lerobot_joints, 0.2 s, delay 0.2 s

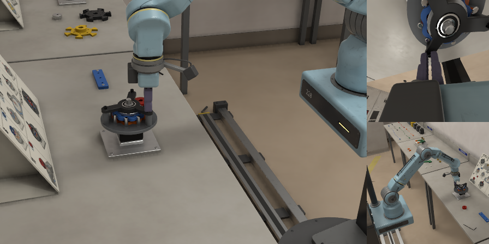R joints -5 46 3 85 -18 56 6, 644 72 118, 0 0 -100, -20 -98 0, 6. Torso joints 530. Base. Camera 921 1212 743, -26 -83 -49, -96 29 2
{"j1.pos": -4.9, "j2.pos": 46.2, "j3.pos": 3.4, "j4.pos": 85.3, "j5.pos": -18.1, "j6.pos": 56.5, "j7.pos": 5.6, "grip.pos": 8, "t1.pos": 530.5, "forward.pos": 0.0, "left.pos": 0.0, "turn_left.pos": 0.0}

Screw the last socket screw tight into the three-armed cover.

{"j1.pos": -9.7, "j2.pos": 46.6, "j3.pos": -4.6, "j4.pos": 84.4, "j5.pos": -11.3, "j6.pos": 57.3, "j7.pos": 34.2, "grip.pos": 6, "t1.pos": 530.5, "forward.pos": 0.0, "left.pos": 0.0, "turn_left.pos": 0.0}
